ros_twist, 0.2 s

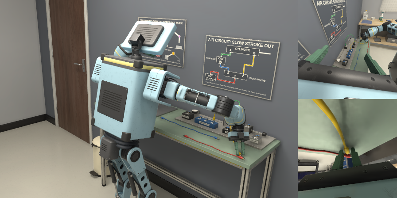R 304 -609 17, -40 -42 -81, 72 -69 0, 22. L 390 159 499, 34 -88 -32, -93 -26 -26, 110. Base. Camera -1138 -1263 812, 68 66 -31, 70 -71 2

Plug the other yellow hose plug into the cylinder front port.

right_twist: {linear: {x: 0.000, y: 0.000, z: 0.000}, angular: {x: 0.00, y: 0.00, z: 0.00}}
right_gripper: {position: 0.000}
left_twist: {linear: {x: 0.000, y: 0.000, z: 0.000}, angular: {x: 0.00, y: 0.00, z: 0.00}}
left_gripper: {position: 0.110}
cmd_vel: {linear: {x: 0.000, y: 0.000}, angular: {z: 0.00}}
